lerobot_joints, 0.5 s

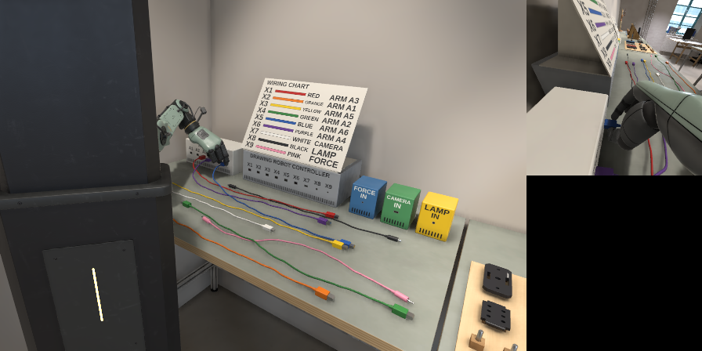R joints 19 33 66 -45 -106 135, 584 -356 64, 19 -41 -89, -90 -43 1, 6, tips 16 41 147, 20 80 150, 8 54 76, -14 52 68. Torso joints 702. Base. Camera -678 -115 493, 89 -30 -36, -30 -95 4
{"j1.pos": 18.8, "j2.pos": 32.9, "j3.pos": 65.6, "j4.pos": -45.5, "j5.pos": -106.4, "j6.pos": 134.7, "grip.pos": 5, "thumb_x.pos": 15.6, "thumb_y.pos": 41.2, "thumb_z.pos": 146.6, "index_x.pos": 20.2, "index_y.pos": 79.7, "index_z.pos": 149.9, "middle_x.pos": 8.3, "middle_y.pos": 53.5, "middle_z.pos": 76.3, "ring_x.pos": -14.1, "ring_y.pos": 51.9, "ring_z.pos": 67.8, "t1.pos": 701.6, "forward.pos": 0.0, "left.pos": 0.0, "turn_left.pos": 0.0}

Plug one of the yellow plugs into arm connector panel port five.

{"j1.pos": 17.8, "j2.pos": 22.9, "j3.pos": 89.6, "j4.pos": -46.9, "j5.pos": -105.8, "j6.pos": 115.1, "grip.pos": 13, "thumb_x.pos": 19.1, "thumb_y.pos": 31.8, "thumb_z.pos": 148.6, "index_x.pos": 20.0, "index_y.pos": 80.8, "index_z.pos": 150.0, "middle_x.pos": 8.3, "middle_y.pos": 51.6, "middle_z.pos": 85.3, "ring_x.pos": -13.5, "ring_y.pos": 48.8, "ring_z.pos": 78.6, "t1.pos": 701.6, "forward.pos": 0.0, "left.pos": 0.0, "turn_left.pos": 0.0}
